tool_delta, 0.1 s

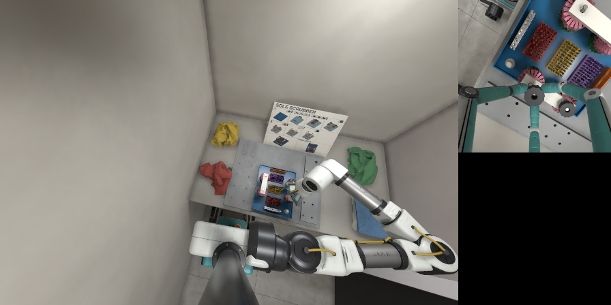R 332 967 184, 0 100 0, 19 0 98, 24, tips 0 -18 198, 15 9 199, -17 10 199. Base. Camera 1909, -1 91 40, 100 1 0

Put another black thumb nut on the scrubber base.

R496494513500499487485t500518494i473488489m527485488 B500500500
